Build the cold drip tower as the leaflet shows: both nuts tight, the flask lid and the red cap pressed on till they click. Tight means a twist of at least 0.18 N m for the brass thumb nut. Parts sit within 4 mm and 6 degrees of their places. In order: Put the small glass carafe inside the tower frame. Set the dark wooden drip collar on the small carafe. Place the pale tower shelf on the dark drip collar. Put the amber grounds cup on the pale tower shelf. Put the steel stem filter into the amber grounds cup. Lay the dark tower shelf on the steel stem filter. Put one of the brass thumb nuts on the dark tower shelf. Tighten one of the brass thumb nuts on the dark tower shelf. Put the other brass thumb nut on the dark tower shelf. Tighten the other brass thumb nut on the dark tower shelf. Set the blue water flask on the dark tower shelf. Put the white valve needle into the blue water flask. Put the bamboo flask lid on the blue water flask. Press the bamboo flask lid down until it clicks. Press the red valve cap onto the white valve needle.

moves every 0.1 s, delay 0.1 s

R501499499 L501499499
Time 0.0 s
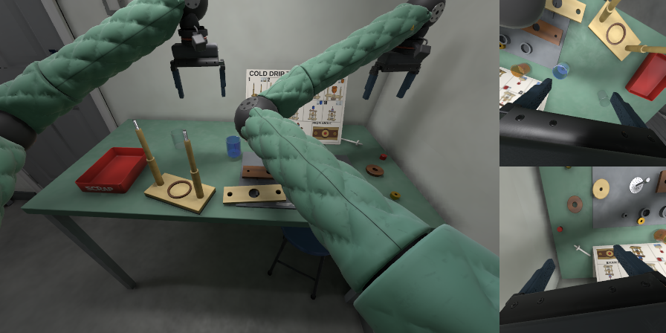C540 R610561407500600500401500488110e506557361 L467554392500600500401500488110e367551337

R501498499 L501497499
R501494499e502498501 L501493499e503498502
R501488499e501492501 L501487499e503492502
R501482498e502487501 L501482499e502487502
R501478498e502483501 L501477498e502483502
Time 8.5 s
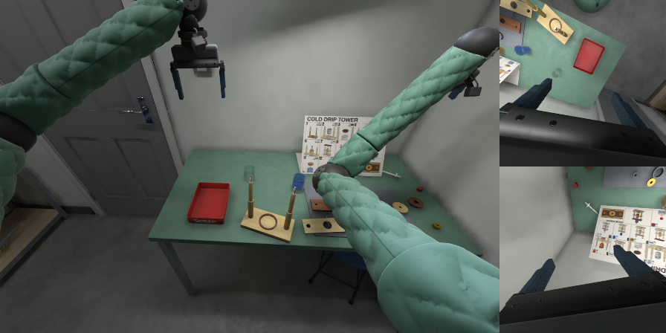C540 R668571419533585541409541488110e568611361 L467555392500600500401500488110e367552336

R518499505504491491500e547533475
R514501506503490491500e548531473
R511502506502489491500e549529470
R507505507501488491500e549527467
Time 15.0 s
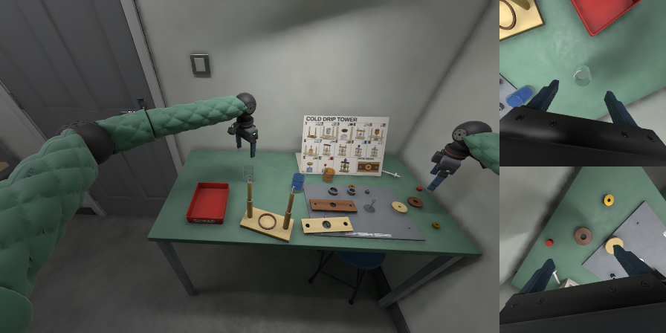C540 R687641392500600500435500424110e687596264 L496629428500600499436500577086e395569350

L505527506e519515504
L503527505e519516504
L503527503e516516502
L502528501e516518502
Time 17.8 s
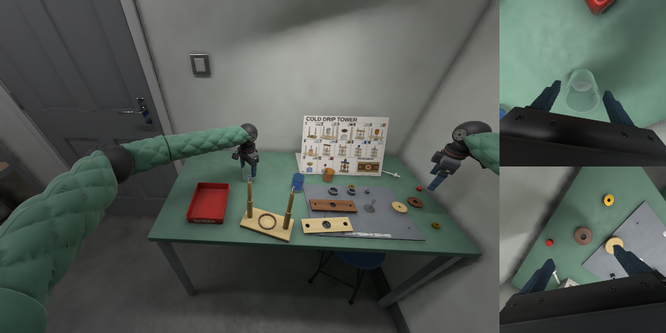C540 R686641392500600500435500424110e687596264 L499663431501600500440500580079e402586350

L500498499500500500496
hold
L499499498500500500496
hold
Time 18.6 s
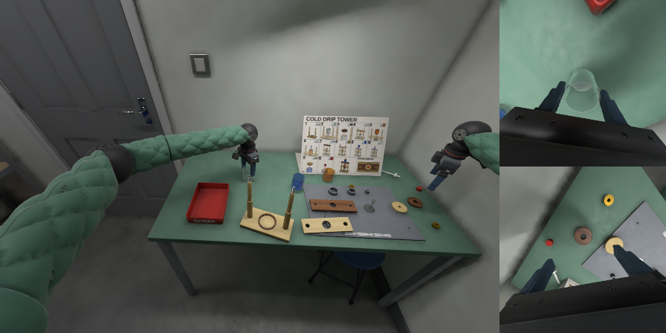C540 R686641392500600500435500424110e687596264 L499663431500600500440500580063e402586350

L499499499501500500496
hold
L499499499500500500496
L499499499
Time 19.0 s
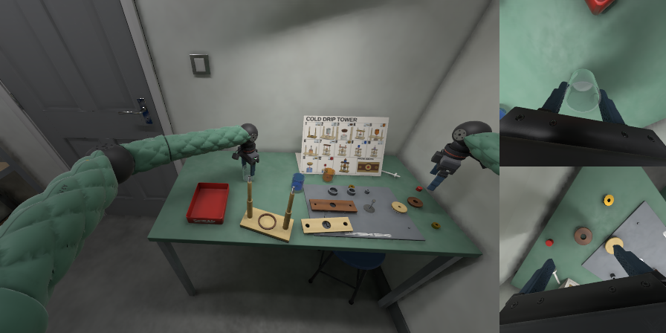C540 R686641392500600500435500424110e687596264 L499663431500600500440500580057e402586350

hold
hold
hold
L499494498
L500487497501501500500
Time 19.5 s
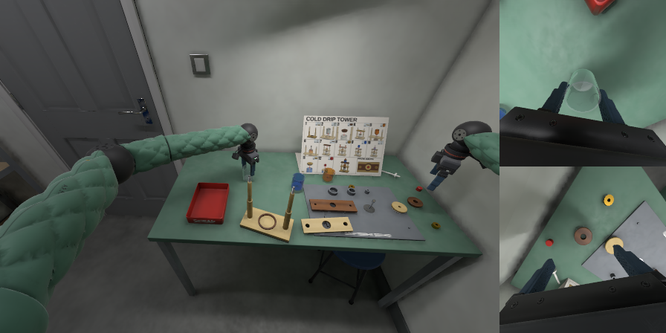C540 R686641392500600500435500424110e687596264 L499663431500600500440500580057e402586350

L500478496e505490504
L500471495500502500500
L501463493500502500500
L502458490500502500500
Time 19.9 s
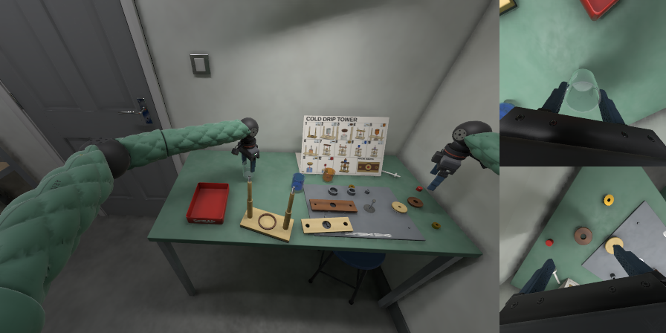C540 R686641391500600500435500424110e687596264 L499654430500600500442500581057e401581351

L504454485500503500500e500480503
L505455478500504500500e498481502
L508461469500505500500e497484501
L509468462500506500500e496488500
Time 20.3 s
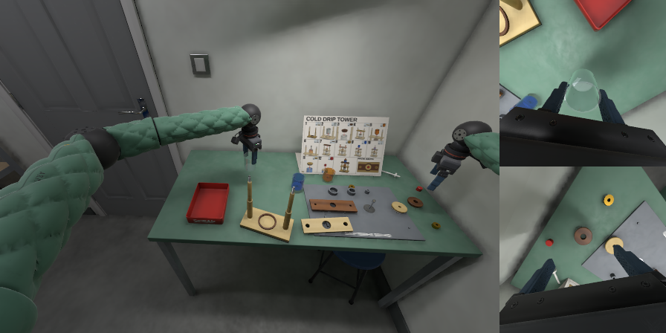C540 R686641391500600500435500424110e687596264 L502637423500600501445499584057e397573351

L510476457500507500500e497492500
L511482454499508500500e496495499
L512488451499508500500
L513492450499508500500
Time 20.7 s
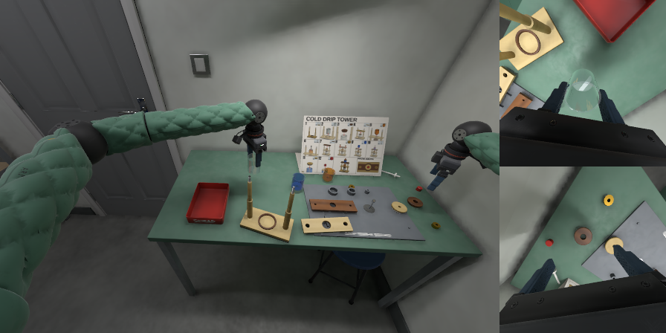C540 R686641392500600500435500424110e687596264 L506628408500600501453499588057e392568350

L514494449500508500500
L513497451500507500500
L513498451499507500500e506502502
L513499452499507500500e509502503
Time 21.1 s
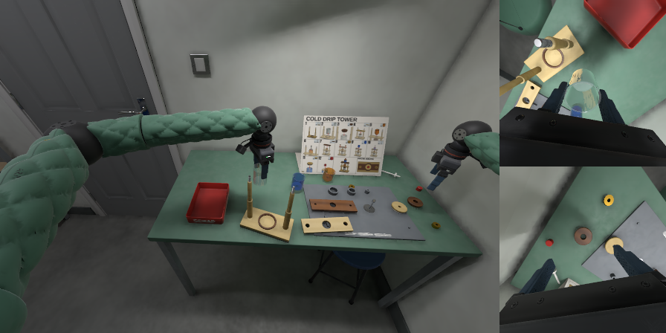C540 R687641392500600500435500424110e687596264 L512626386500600501464499593057e390568349

L512501456499508500500e509504503
L510505461500507500500e509507503
L508509467500505500500
L506514474500503500500
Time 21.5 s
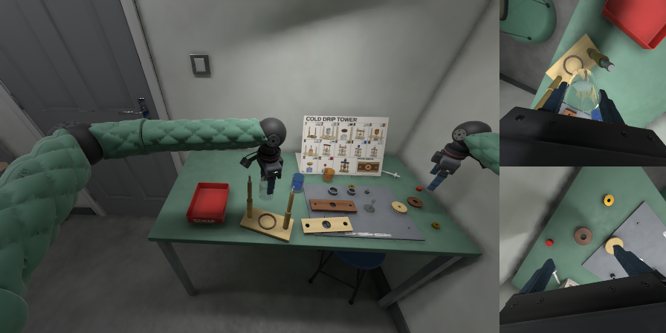C540 R686641392500600500435500424110e687596265 L517627369500600501474499596057e391568350

L504520483
L501525489
L500527495
L500528497
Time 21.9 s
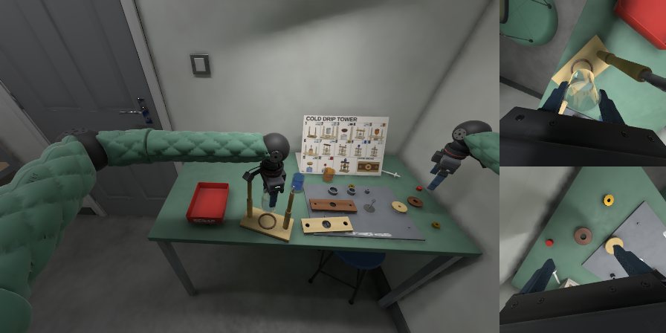C540 R686641392500600500435500424110e686596265 L518636363500600501475499597057e392573350

L500528499
L499528499e505516499
L499523499e505513499
L499519499e504512499
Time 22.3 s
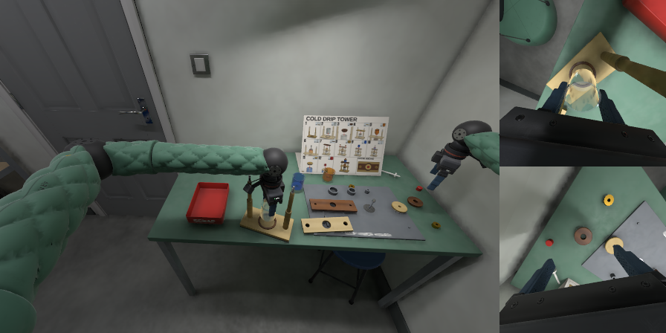C540 R686641392500600500435500424110e687596265 L519649363500600501475499597057e393580349

L498513499e505509500
L499509499
hold
L499500499
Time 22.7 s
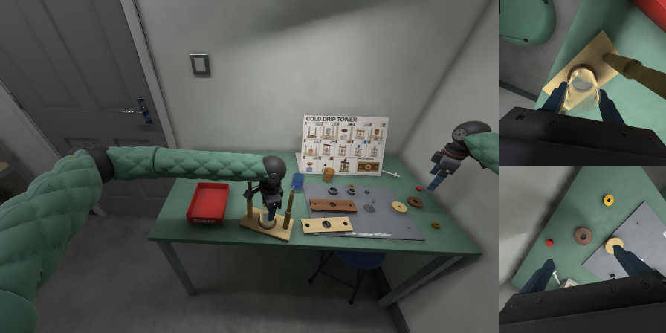C540 R686641392500600500435500424110e687596265 L518655363500600501475499597057e393583348

hold
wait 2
L499500499
L499501499
L499502499
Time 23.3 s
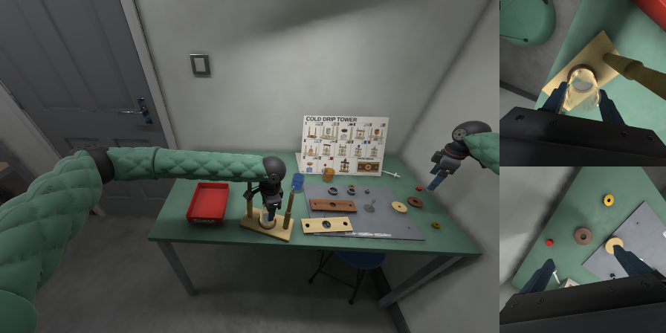C540 R686641392500600500435500424110e687596265 L518655363500600501475499597057e393584348

L499502499
L499502499
L499502499
hold
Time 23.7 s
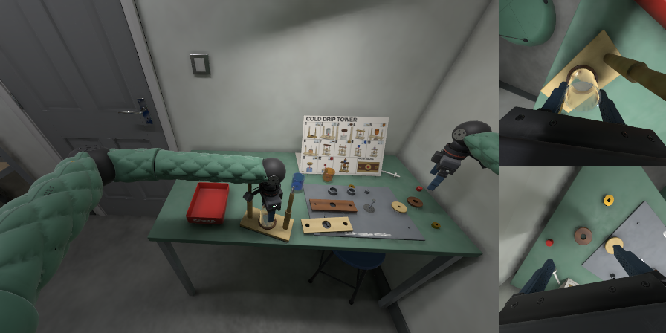C540 R686641392500600500435500424110e686596265 L518657363500600501475499597057e393585348

L499500499
R499498498 L499498499
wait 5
L499499499500500500519
hold
hold
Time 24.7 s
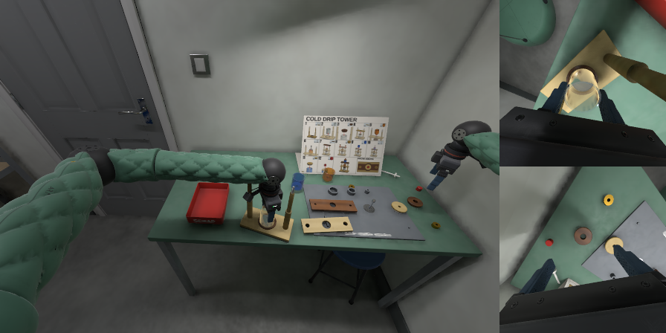C540 R686641392500600500435500424110e686596265 L518657363500600501475499597057e393585348

hold
hold
hold
L499496499
L499491499
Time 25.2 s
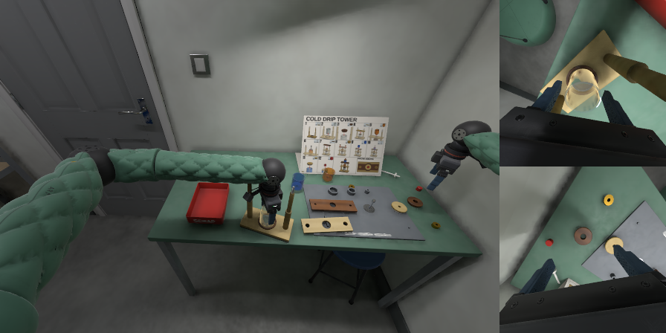C540 R686641392500600500435500424110e686596265 L518657363500600501475499597076e393585348

L499484499
L499478499
L499470499
L500464499
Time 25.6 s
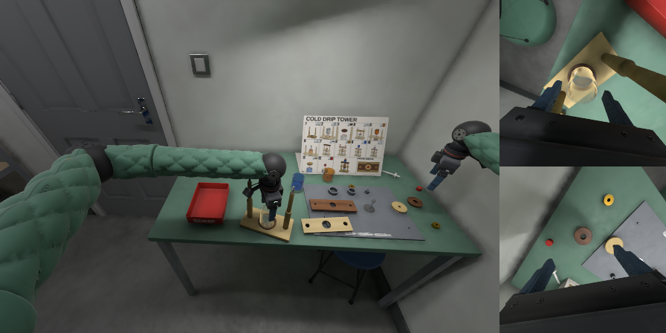C540 R686641392500600500435500424110e686596265 L518652363500600501475499597076e393582348

L500459499
L499458499e502479504
L498458499e502477504
L499459499e504478504
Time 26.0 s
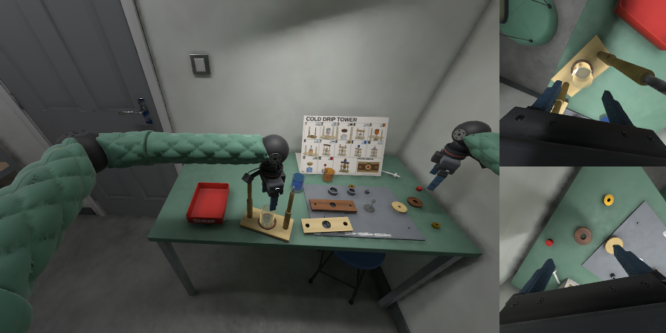C540 R686641392500600500435500424110e686596265 L518634363500600501475499597076e392574349

L497458497
L494458495
L487461492500500500504
L480464488
